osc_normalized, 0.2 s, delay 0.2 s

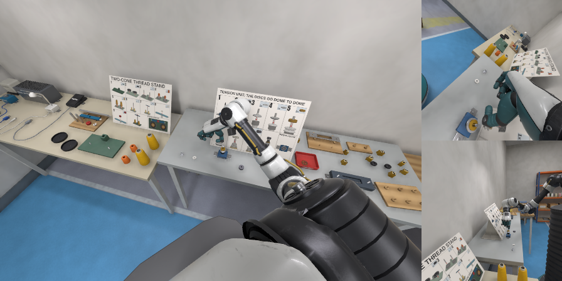R 461 -300 108, -1 1 -100, 65 76 0, 28, tips 16 17 106, 16 77 107, 6 43 74, -10 40 66, -21 39 60. Base. Head -32 50. Camera 57 -46 688, 54 -34 -77, -53 -85 0

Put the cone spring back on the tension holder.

[0.000, 0.001, 0.002, 0.000, 0.000, 0.000, 0.41, 0.000, 0.000, 0.000, 0.000, 0.000, 0.000, 0.000, 0.000, 0.000, 0.000, 0.000, 0.000, 0.000, 0.000, 0.000, 0.000, 0.000, 0.000, 0.000, 0.000]
